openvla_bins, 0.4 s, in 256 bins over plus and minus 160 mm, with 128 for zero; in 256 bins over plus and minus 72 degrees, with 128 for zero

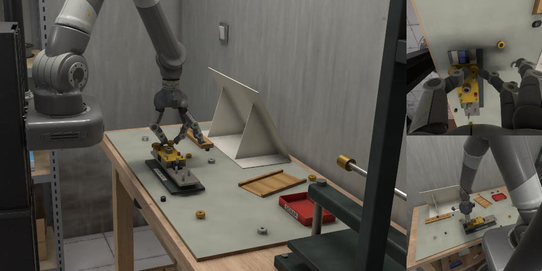R -110 9 1843, -2 95 32, 96 -6 26, 19, tips 0 -23 175, 30 98 175, 0 20 177, -30 98 175. Base. Camera 707, 3 -95 -32

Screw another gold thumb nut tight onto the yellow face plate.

128 128 128 127 176 144 7 128 128 128 128 127 129 128 128 128 128 126 129 128 128 128
